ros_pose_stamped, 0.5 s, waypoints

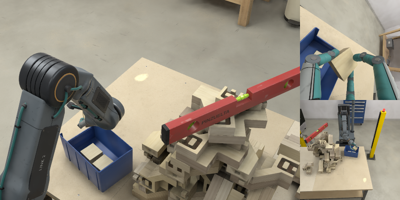R 539 164 200, 36 67 -65, 92 -17 34, 49, tips 0 -40 147, 15 8 141, -35 22 147. Camera -162 -584 1189, 60 42 -68, 57 -82 -1
pose: {position: {x: 0.5390, y: 0.1639, z: 0.2003}, orientation: {x: -0.652, y: -0.633, z: -0.399, w: 0.125}}
gripper: {position: 0.0492}
thumb: {thumb_x: 0.0000, thumb_y: -0.0395, thumb_z: 0.1467}
index: {index_x: 0.0150, index_y: 0.0085, index_z: 0.1409}
middle: {middle_x: -0.0345, middle_y: 0.0221, middle_z: 0.1471}

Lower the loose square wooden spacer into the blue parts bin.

pose: {position: {x: 0.5127, y: 0.1611, z: 0.1856}, orientation: {x: -0.640, y: -0.646, z: -0.392, w: 0.138}}
gripper: {position: 0.0339}
thumb: {thumb_x: 0.0000, thumb_y: -0.0217, thumb_z: 0.1422}
index: {index_x: 0.0142, index_y: 0.0087, index_z: 0.1407}
middle: {middle_x: -0.0192, middle_y: -0.0009, middle_z: 0.1397}
